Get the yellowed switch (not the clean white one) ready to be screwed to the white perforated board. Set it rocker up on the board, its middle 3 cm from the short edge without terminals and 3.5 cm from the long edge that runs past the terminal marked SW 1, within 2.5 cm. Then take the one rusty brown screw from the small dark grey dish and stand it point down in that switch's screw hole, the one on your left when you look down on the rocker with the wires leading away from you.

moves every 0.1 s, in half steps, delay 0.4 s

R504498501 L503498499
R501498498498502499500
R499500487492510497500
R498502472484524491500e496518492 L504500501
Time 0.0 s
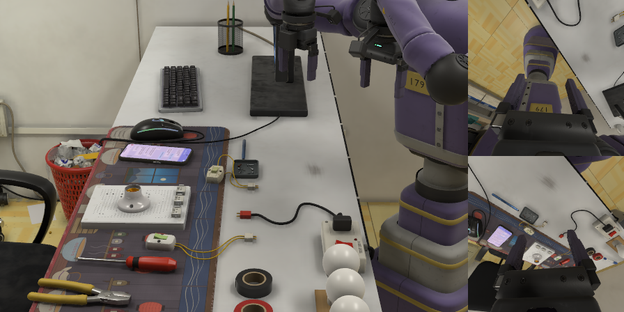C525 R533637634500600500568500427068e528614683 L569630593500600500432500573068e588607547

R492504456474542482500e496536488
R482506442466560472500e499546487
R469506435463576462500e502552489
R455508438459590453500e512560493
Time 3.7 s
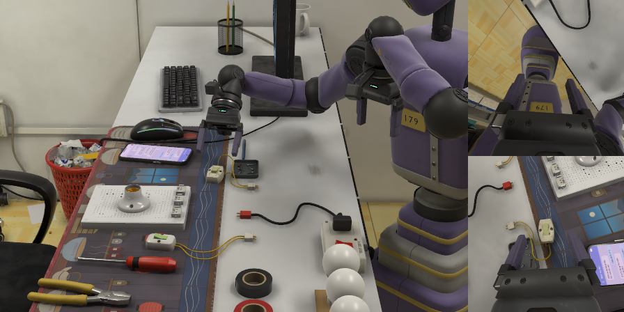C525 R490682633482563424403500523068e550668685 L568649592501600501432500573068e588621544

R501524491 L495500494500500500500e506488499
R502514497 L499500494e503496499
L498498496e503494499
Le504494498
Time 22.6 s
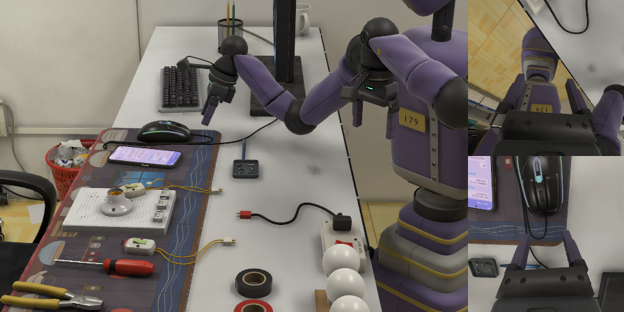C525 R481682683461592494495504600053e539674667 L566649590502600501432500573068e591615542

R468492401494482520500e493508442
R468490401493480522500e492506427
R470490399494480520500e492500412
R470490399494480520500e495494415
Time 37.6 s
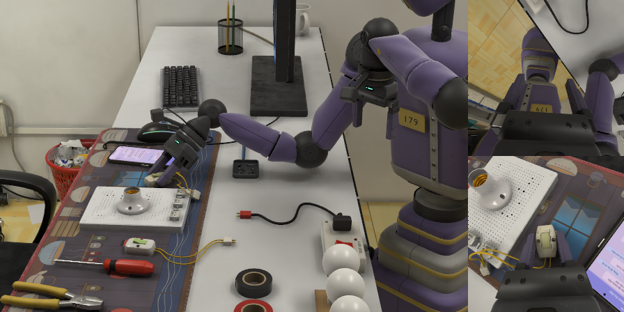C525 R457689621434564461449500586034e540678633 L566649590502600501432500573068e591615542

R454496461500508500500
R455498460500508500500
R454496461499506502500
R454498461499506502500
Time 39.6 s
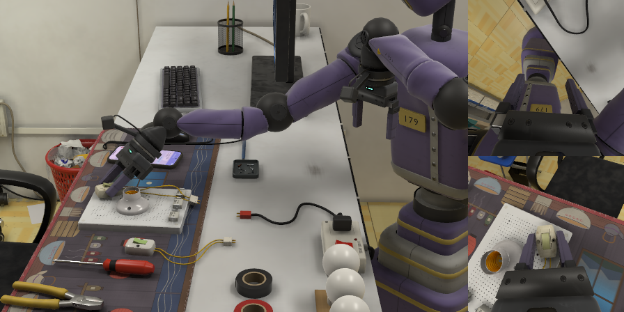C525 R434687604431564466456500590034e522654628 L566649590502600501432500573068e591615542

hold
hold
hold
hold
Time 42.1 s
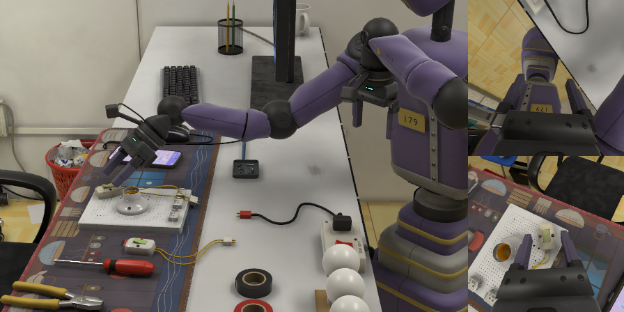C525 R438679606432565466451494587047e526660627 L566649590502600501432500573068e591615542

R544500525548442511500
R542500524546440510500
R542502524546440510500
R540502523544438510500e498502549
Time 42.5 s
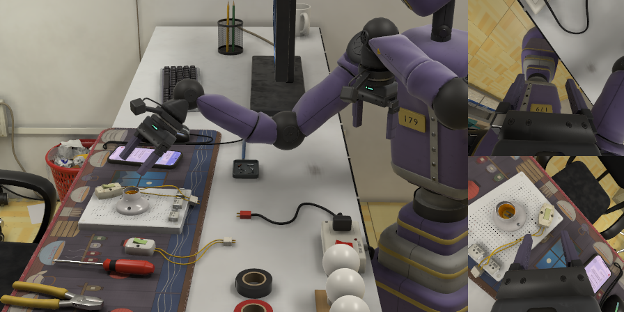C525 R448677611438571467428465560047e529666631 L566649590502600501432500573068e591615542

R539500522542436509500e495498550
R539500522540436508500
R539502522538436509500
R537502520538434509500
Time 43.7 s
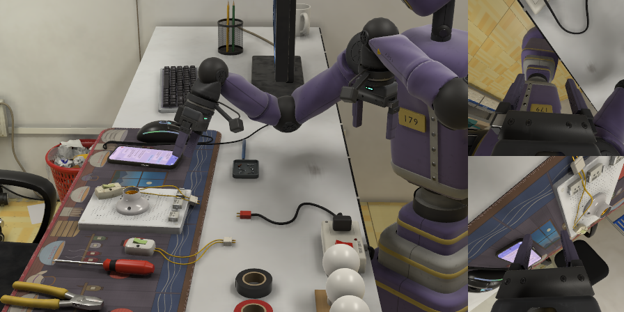C525 R473678626465589471471460413047e531668661 L566649590502600501432500573068e591615542

R542502524518426505500
R542504524518426505500
R544504525518426505500e509474530
R545504526515426503500e513476533
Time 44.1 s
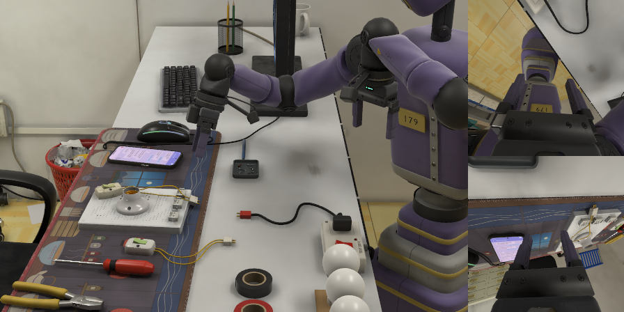C525 R481680630475593474524480405047e532660675 L566649590502600501432500573068e591615542

R548504528512426503500e516488526
R548504528511428502500e521488526
R545508526509436501500e521494522
R537514520506452502500e519502515
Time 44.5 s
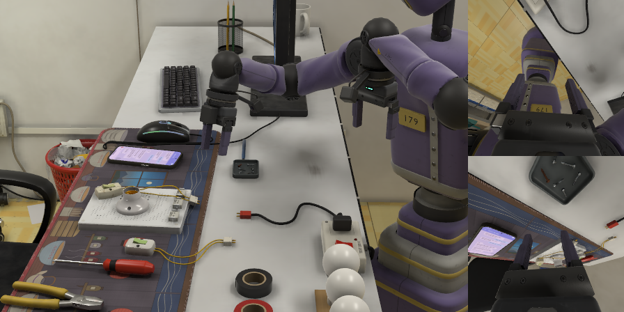C525 R490681635485596476572494431047e535656682 L566649590502600502432500573068e592615542

R524520511502474501500
R511516505500490500500
R505506503
hold
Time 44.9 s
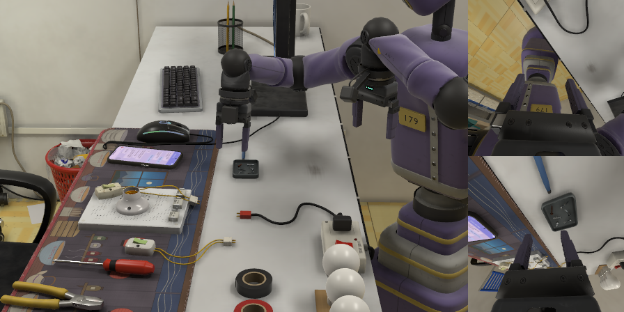C525 R499682641495598479597500478047e540655688 L566649590502600501432500573068e592615542

hold
hold
R503500499497500501461
R504502501492500502500
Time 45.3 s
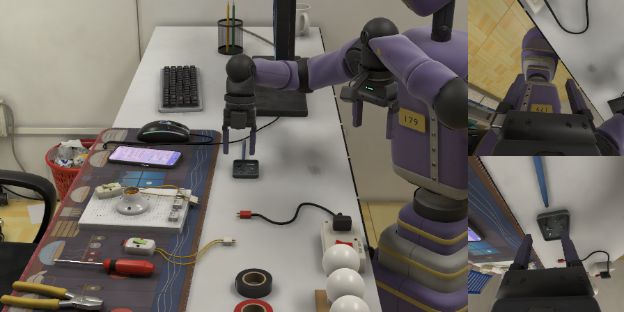C525 R502686643497598479599501490047e543657689 L566649590502600501432500573068e591615542

R503506502484500501500
R503508502479500503500
R504508501476500503500
R506508502473500504500
R505508503474502502500
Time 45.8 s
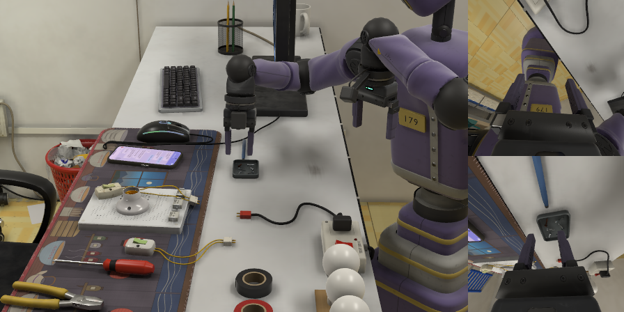C525 R502686643497597476599501490030e544658689 L566649590502600501432500573068e591615542

R503506502479500503500
R502504501486500503500
R503502499490500500500
hold
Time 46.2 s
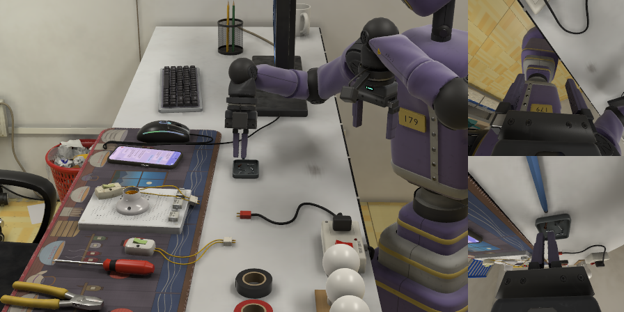C525 R503689643495590456599500490005e553665689 L566649590502600501432500573068e591615542

hold
hold
R504500501
R507502497500496500500
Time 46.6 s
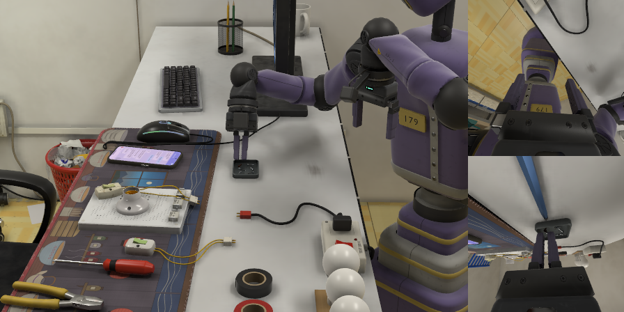C525 R503690643494585448599500490005e555667689 L566649590502600501432500573068e591616542

R507504497500494500500
R504506498500496500500
R503506499500498500500
R502508501
R502508501
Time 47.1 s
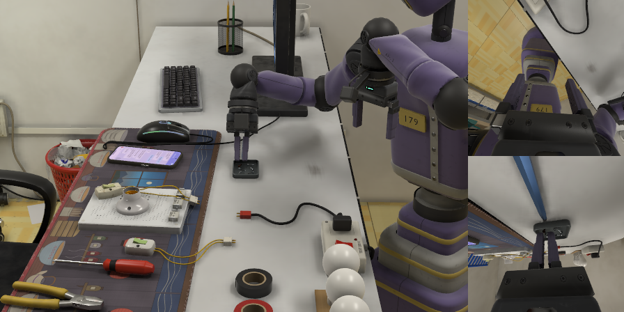C525 R503691643495585447600500492005e555668688 L566649590502600501432500573068e591615542

R503508499
R503508499
R503498499
hold
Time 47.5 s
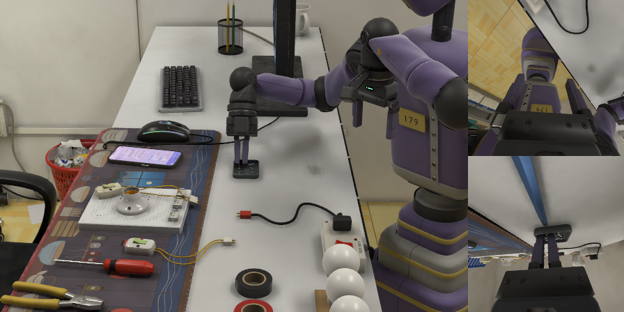C525 R503693643496585447600500493005e555668688 L566649590502600501432500573068e591615542

hold
hold
hold
hold
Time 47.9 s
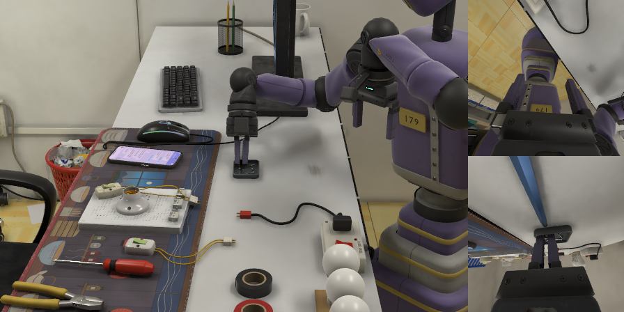C525 R503693643496585447600500493005e556668688 L566649590502600501432500573068e591616542

R503498499500500500494
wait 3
R503494499
R501480498
R503470485500504500500
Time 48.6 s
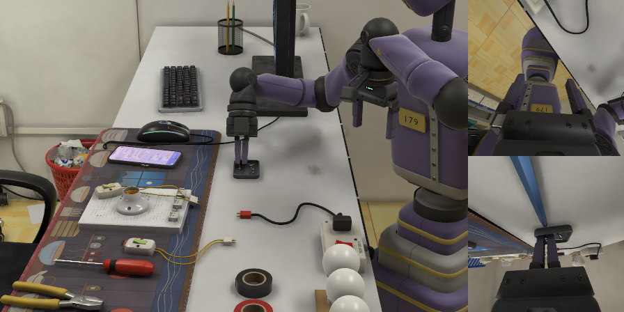C525 R503693643496585447600500493001e556668688 L566649590502600501432500573068e591615542

R505478457500514500500
R505490436500528500500
R505496429500546500500
R505496426499558502500
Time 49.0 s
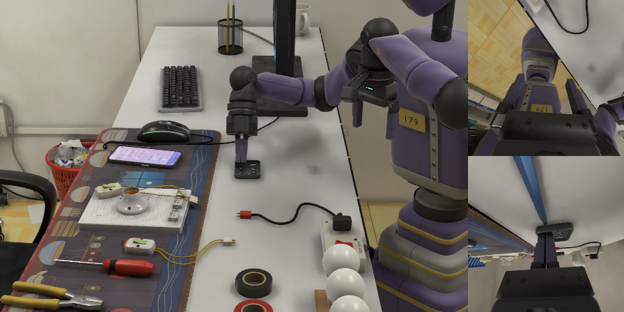C525 R503690642496585447600500492001e554667688 L566649590502600501432500573068e591615542

R505498426499560502500e478522461
R506502431499550502500e474524453
R507510447497532501500
R505518467497516501500
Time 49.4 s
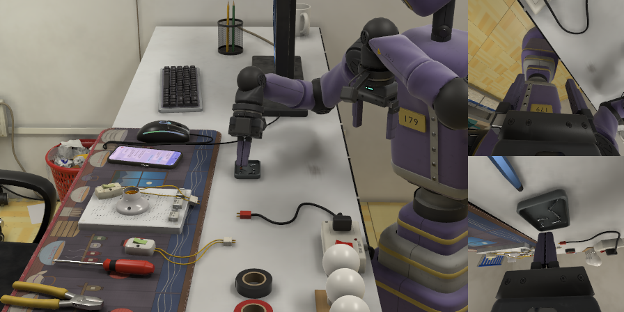C525 R504688628482585451594500466001e551670684 L566649590502600501432500573068e591615542

R503522485500506500500
R503518495
R503508499
hold
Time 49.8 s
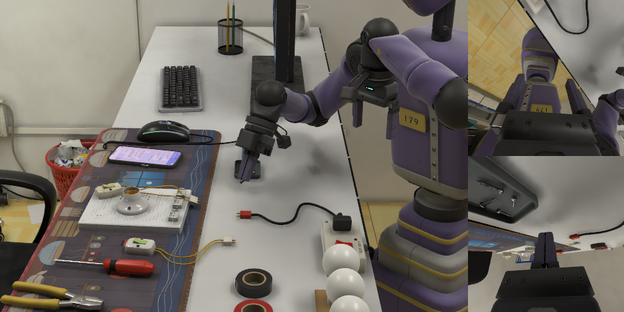C525 R504689616468585458579500439001e548674677 L566649590502600501432500573068e591615542

hold
R503498499500500500523
hold
hold
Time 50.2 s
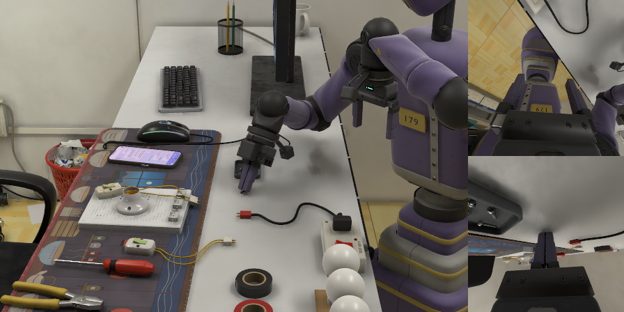C525 R504693614466585459577500437001e549675676 L566649590502600501432500573068e591615542

hold
hold
hold
R503498502
R503490502502496501500
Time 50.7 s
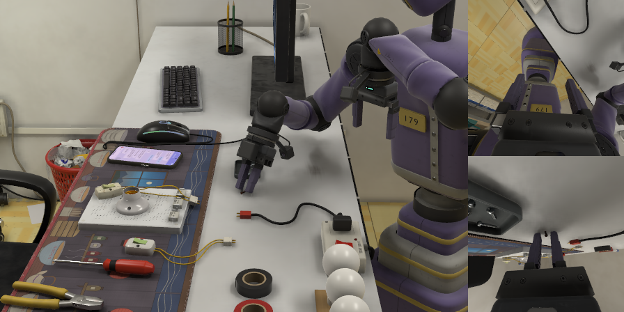C525 R504693614467585459578500437022e549675676 L566649590502600501432500573068e591615542

R503482499505492503500
R501482498515472510500
R501488498526450515500
R500494500535432519500
R501494498539418522500
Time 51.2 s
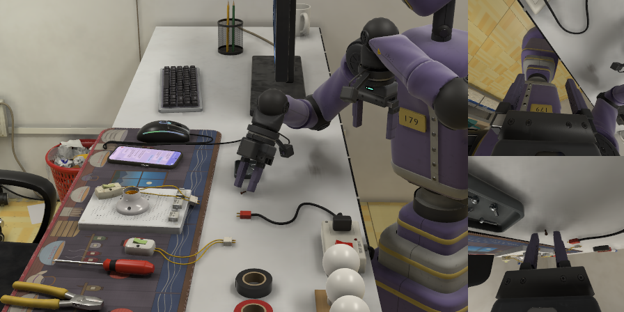C525 R505692614467585460579501438023e549675676 L566649590502600501432500573068e591615542

R501494498540412520500
R501496498538410519500e457460488
R498496499536408515500
R499496497534408511500
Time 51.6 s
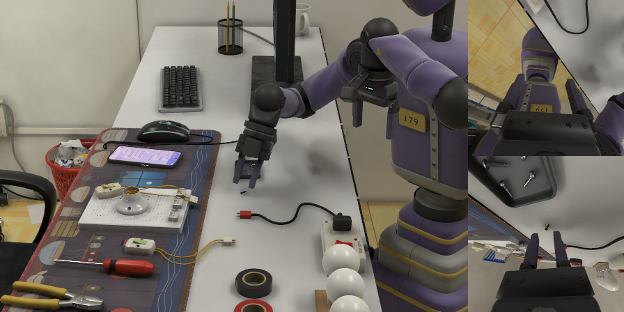C525 R504690613472590466595522479023e540668678 L566649590502600501432500573068e591615542

R501498498532406510500
R501498498529404508500
R499498497525404505500
R499500497525404503500
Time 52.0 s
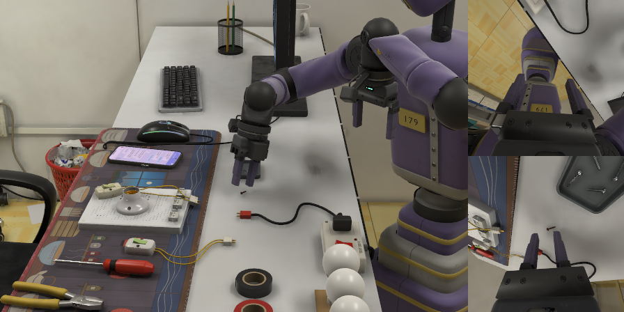C525 R503690613482596478575528560023e529656675 L566649590502600501432500573068e591615542

R501502498523402499500
R503502499519402496500
R503502499516404494500
R503502499515410493500
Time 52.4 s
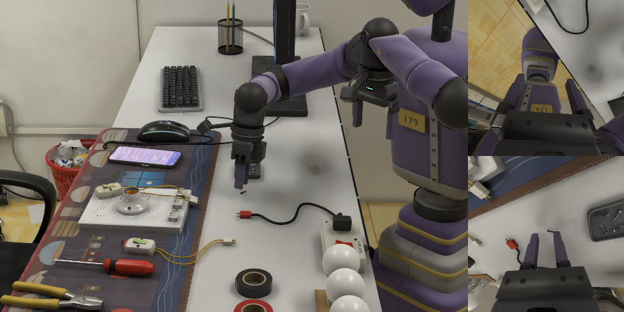C525 R503690612490599488521514597023e526654671 L566649590502600501432500573068e591615542

R503502499510426492500e489490478
R503504499507444493500e489482485
R502510501505468496500
R502516501
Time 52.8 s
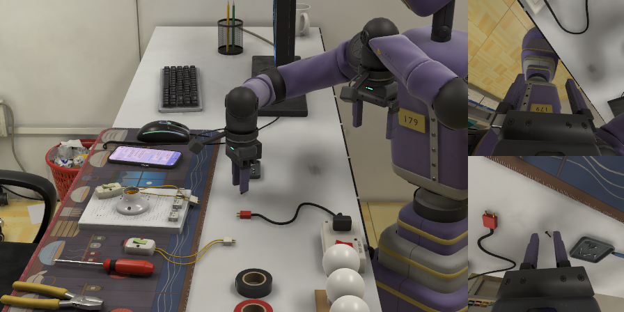C525 R503691612500600500442500582023e522653664 L566649590502600501432500573068e591615542

R503514502
hold
R503498499
hold
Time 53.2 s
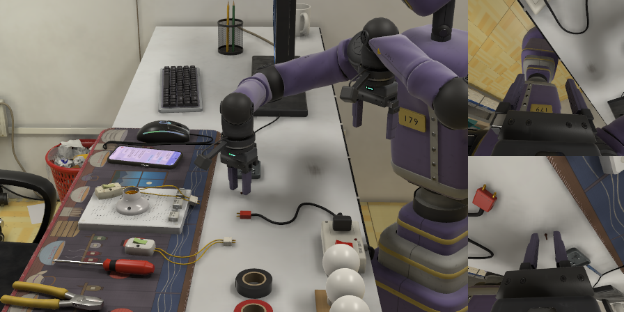C525 R503694612503600505422500563023e521651662 L566649590502600501432500573068e591615542

hold
R502498497
R501498496
hold
hold
